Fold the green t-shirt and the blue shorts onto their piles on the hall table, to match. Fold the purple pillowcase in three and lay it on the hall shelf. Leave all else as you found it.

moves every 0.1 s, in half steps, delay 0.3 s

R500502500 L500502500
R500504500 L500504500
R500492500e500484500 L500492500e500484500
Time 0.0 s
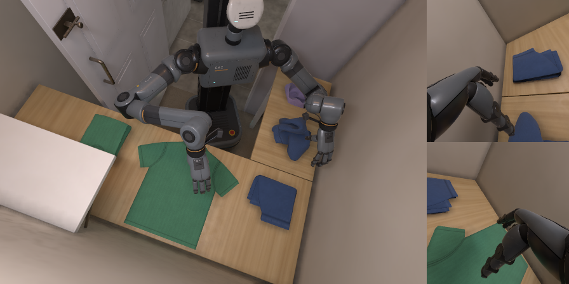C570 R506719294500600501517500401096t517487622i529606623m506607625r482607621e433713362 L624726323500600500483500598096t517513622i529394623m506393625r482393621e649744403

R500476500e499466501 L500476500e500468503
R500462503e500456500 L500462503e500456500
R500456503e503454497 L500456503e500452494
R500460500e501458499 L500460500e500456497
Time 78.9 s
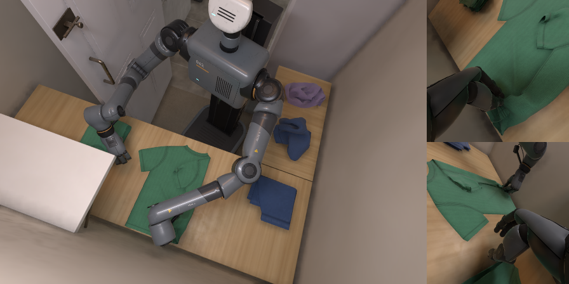C570 R421754325500600501543501410040t517518624i526575624m506575625r485576621e430740425 L473764248537590478578457454000t516460624i524447626m506451625r487453621e545700295

L494506505500512500500t506465482i498524489m500511494
L496508504500506500500t504473488i499518492m500507496r500497500
L496510501t502488495i499508496m500501498r500496500
L497512500t501504499i501494499m500491499r499490500
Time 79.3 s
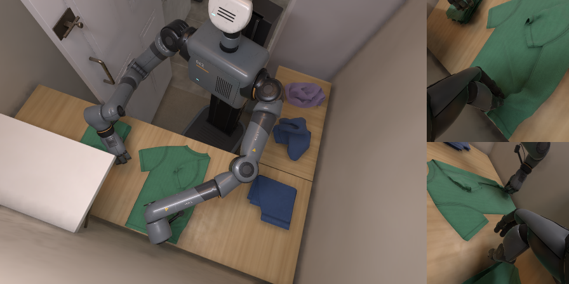C570 R421754325500600501543501410040t517518624i526575624m506575625r485576621e430740425 L471763250532591472568458440000t516460624i524447626m506451625r487453621e542700295

L496512501t501500500i500500499m500497500r500496500
L496512501t501506500i501495499m500492500r499493500
L496512501m500496501
L496512501t500509500i501491500m500491500r499491500
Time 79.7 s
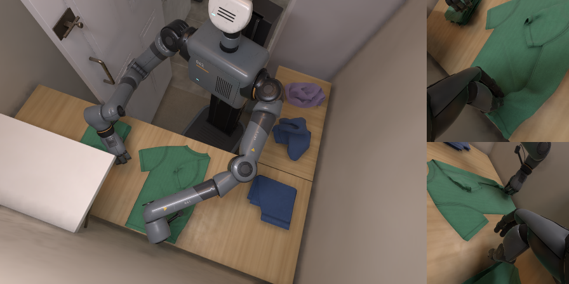C570 R421754325500600501543501410040t517518624i526575624m506575625r485576621e430740425 L470764250531591471568458440000t516461623i524445625m506446624r487446621e541700296

L494510503t500503500i500497500m500498500r500497500
L491506503503498503500t500506500i501494500m500494500r499494500
L487504504504496504500t500503500i500497500m500498500r500497500
L484502507505494509500t500508500i501492500m500492500r499492500
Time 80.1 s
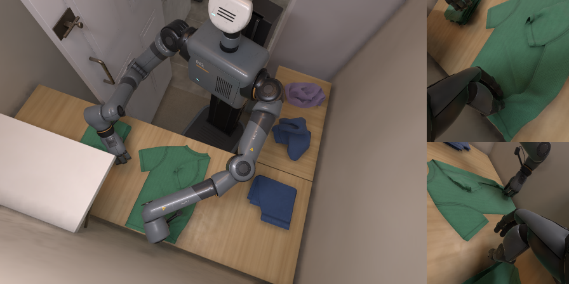C570 R421754325500600501543501410040t517518624i526575624m506575625r485576621e430740425 L469765250531591471568458440014t517468623i525438624m506438624r486438621e539700297

L481502507508490512500t500503500i500498500m500498500r500497500
L481502504510488513500t500507500i501494500m500493500r499494500
L479500504510490513500t500503500i500498500m500497500r500498500
L484502504507492510500t500507500i501493500m500493500r499494500
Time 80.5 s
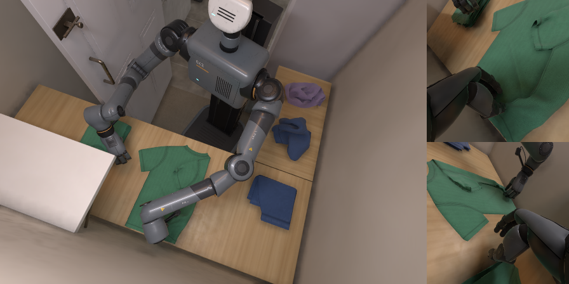C570 R420754325500600501543501410040t517518624i526575624m506575625r485576621e430740425 L466764251528593476572463441024t517474623i525432624m506433624r486432621e538700297

L490502504504494507500m500496500
L493504504504494504500
L490502504504492504500t500501500
L481500504504490507500
